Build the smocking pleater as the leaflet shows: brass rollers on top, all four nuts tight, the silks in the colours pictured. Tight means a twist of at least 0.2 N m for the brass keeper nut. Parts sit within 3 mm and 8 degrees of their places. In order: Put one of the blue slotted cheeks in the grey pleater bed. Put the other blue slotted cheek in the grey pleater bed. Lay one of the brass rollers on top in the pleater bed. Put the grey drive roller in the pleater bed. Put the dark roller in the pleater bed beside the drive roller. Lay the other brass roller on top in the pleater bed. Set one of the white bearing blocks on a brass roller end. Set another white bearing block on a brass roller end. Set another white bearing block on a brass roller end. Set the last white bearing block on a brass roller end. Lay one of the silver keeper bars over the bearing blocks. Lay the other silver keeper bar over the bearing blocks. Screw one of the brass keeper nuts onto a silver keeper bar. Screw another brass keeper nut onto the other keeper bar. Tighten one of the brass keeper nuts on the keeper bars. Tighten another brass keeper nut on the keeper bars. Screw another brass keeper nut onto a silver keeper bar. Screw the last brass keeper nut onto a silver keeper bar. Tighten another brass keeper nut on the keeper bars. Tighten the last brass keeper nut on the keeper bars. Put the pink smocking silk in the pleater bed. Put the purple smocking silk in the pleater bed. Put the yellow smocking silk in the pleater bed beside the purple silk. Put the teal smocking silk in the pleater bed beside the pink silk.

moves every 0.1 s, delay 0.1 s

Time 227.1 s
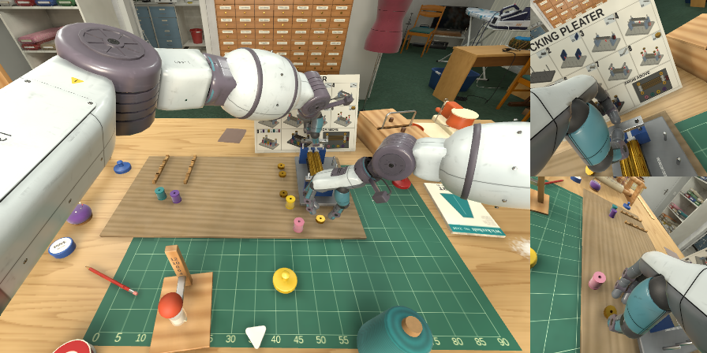C541 R541629363500600500414500550030t522532653i533583655m509583654e651540286 L543614430517599497504496400002t525459633i528428635m509444579e447529336 E500541

L497502501
Le500495499
L499497499
L500499499
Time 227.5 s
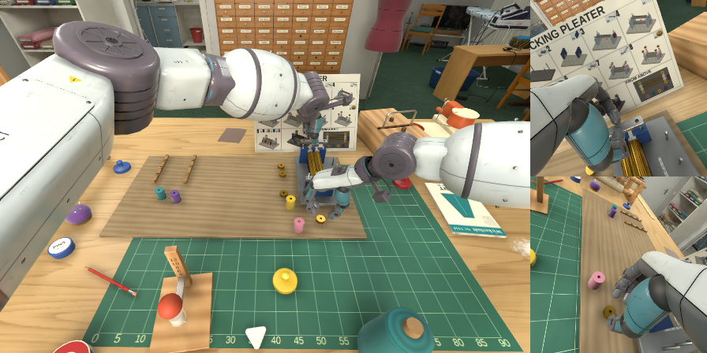C541 R541629363500600500414500550030t522532653i533583655m509583654e651540285 L542615430517599497504496400002t525459633i528429635m509444579e446528336 E500541

L500501499
L500503500
L500504500
L499504500
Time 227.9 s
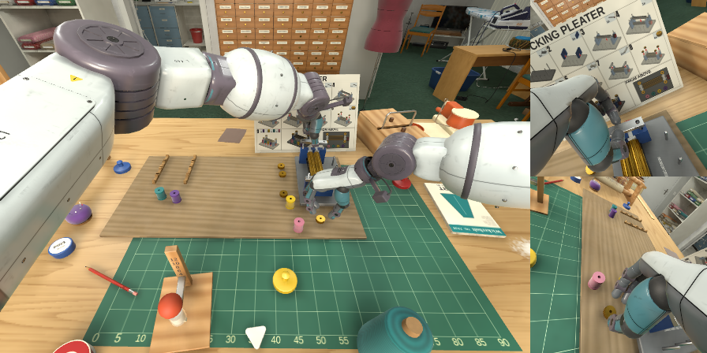C541 R541629363500600500414500550030t522532653i533583655m509583654e651540285 L542616430517599497504496400002t525459634i528429635m509444579e447528336 E500541

hold
hold
L500505500
L500511500
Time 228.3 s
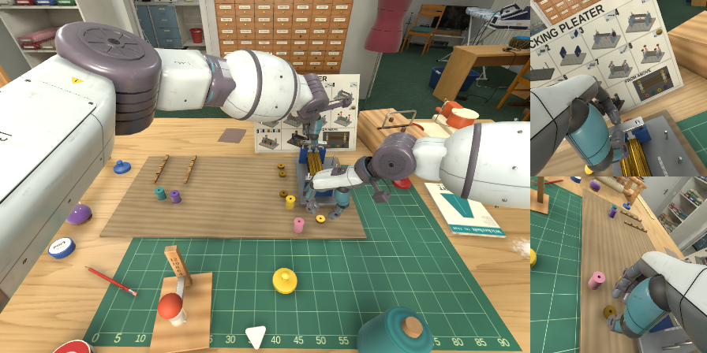C541 R541629363500600500414500550030t522532653i533583655m509583654e651540285 L542616430517599497504496400002t525459634i528429635m509444579e446529336 E500541

L500513500
L500510500
L500506500
hold
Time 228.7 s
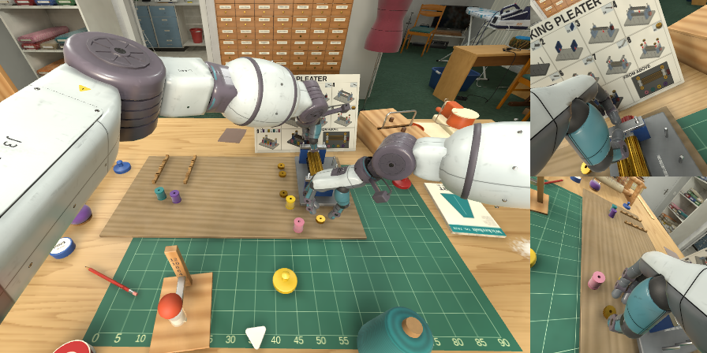C541 R541629363500600500414500550030t522532653i533583655m509583654e651540285 L542621430517599497504496400002t525459634i528429635m509444579e447531336 E500541

L500501499
hold
hold
R500508499500499499500
R500516498
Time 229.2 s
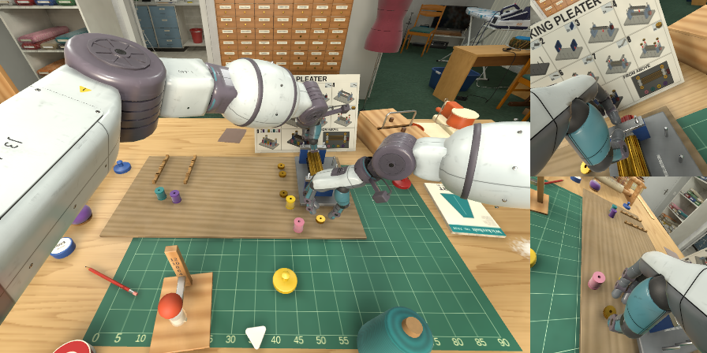C541 R541629363500600500414500550030t522532653i533583655m509583655e651540285 L542621430517599497504496400002t525459634i528429635m509444579e447532336 E500541

R500520499
R501517501e497504504
R500510501
R500504500 Lt502487494
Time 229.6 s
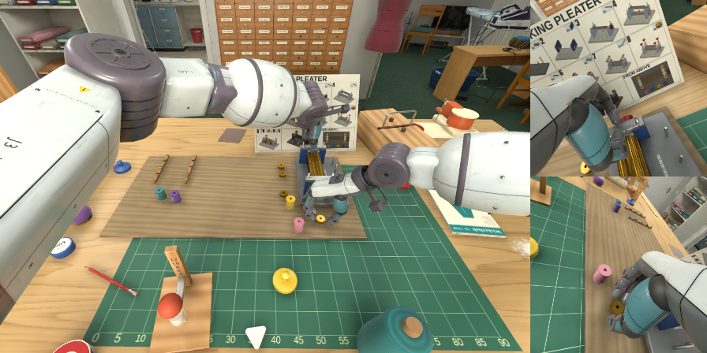C541 R541636362501600500413500549030t522532653i533583655m509583654e650542287 L542621430517599497504496400002t525459634i528429635m509444579e447532336 E500541

hold
Rt500502500i500498500m500498500
Rt500506500i500494500m500495500
Rt500509500i500491500m500492500
Ri500494500m500495500
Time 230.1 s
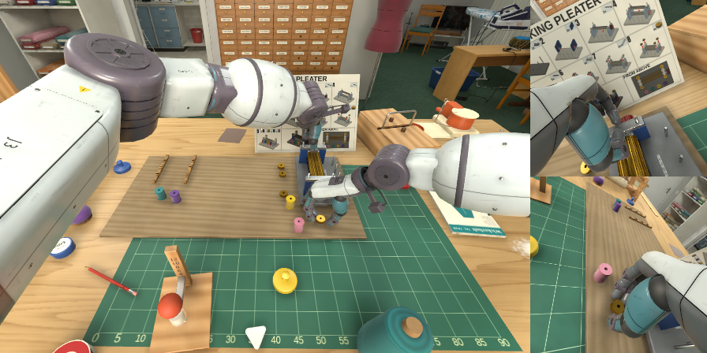C541 R541636362500600500413500549026t522534653i533581655m509581655e650542287 L542621430517599497504496400002t525459634i528429635m509444579e447532336 E500541

Rt499500500i500499500m500499500
Rt500505498i500498499m500498499
Rt501511497i499495498m500495498
Rt502515496i499493498m500494497
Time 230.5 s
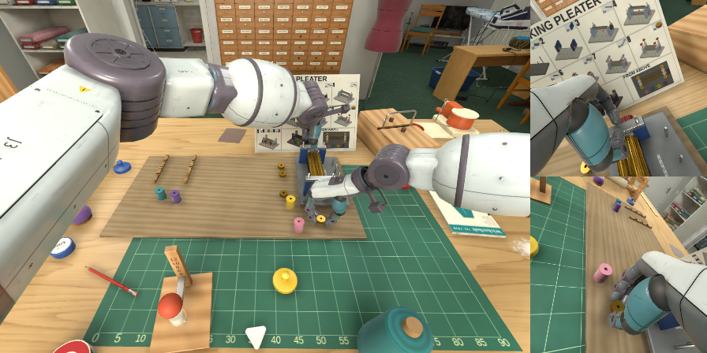C541 R541636362500600500413500549020t521537654i534577655m509578655e650542287 L542621430517599497504496400002t525459634i528429635m509444579e447532336 E500541

Rt501514496m500494497
Rt501514496i499492498m499493497
hold
hold
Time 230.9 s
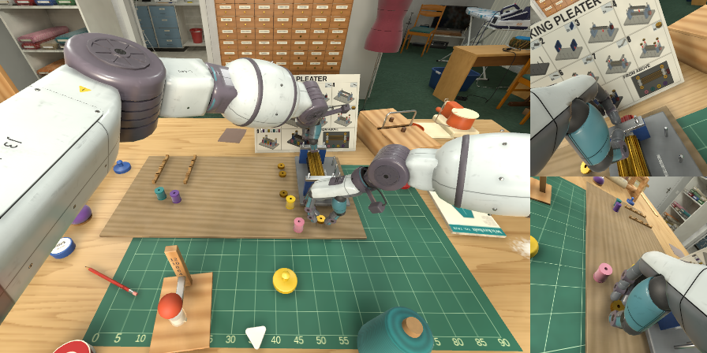C541 R541636362500600500413500549017t522539653i534577655m509578654e650542287 L542621430517599497504496400002t525459634i528429635m509444579e447532336 E500541

Rt501512497i499494498 Lt501493497i500506496
Rt501509497i499495498m500494498 Lt500501500i500501500
Li500499500
Rm500495498 L500501500
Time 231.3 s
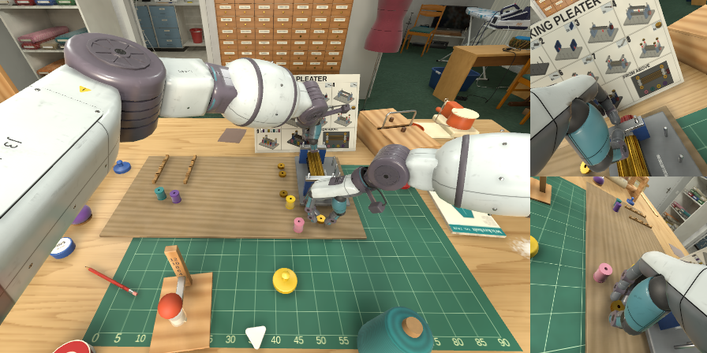C541 R541636362500600500413500549018t521539653i534576655m508577654e650542287 L542621430517599497504496400002t525459633i528428635m509444579e447532336 E500541

Rt501511498 Lt500502500i500499500
Lt500502500i500498500
Lt500506500i500494500m500500501
Lt500508500i499490500m500501506
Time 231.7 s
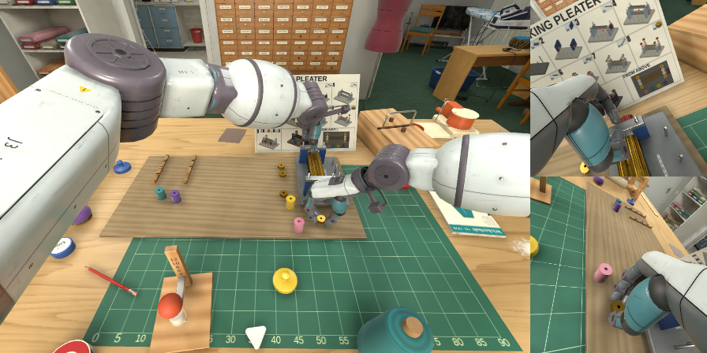C541 R541636362500600500413500549018t521538653i534576654m509577654e650542287 L542621430517599497504496400004t525461633i528427635m509444579e447532336 E500541

Lt499505500i498492500m500500507
Lt499501500m500500507
Lm500500507
Lm500501506
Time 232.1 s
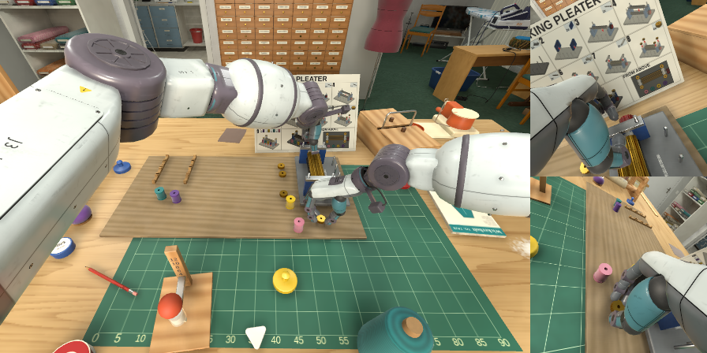C541 R541636362500600500413500549018t521538654i534576654m509577654e650542287 L542621430517599497504496400016t524467633i526418635m509444586e447532336 E500541

R500495500 L500496500m500501505
R499486500 L500487500
R499473500 L495477497500500501500e494482498
R499463500 L487470493e486474497
